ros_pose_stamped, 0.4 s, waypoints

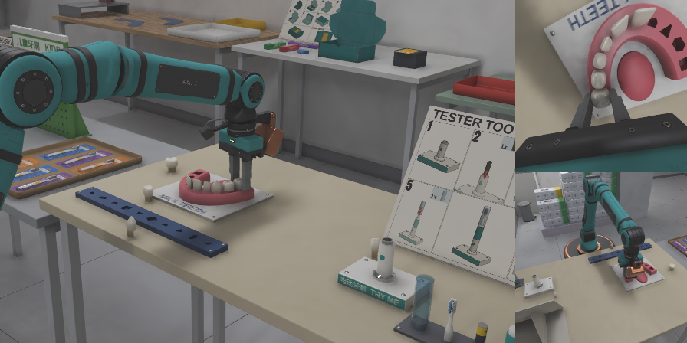R 856 233 848, 1 0 -100, -10 99 0, 31. Camera 93 -993 1404, 52 78 -34, 84 -54 2
pose: {position: {x: 0.8559, y: 0.2331, z: 0.8476}, orientation: {x: -0.051, y: 0.999, z: -0.002, w: 0.004}}
gripper: {position: 0.0307}

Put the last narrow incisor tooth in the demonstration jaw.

pose: {position: {x: 0.8563, y: 0.2333, z: 0.8473}, orientation: {x: -0.047, y: 0.999, z: -0.002, w: 0.000}}
gripper: {position: 0.0457}
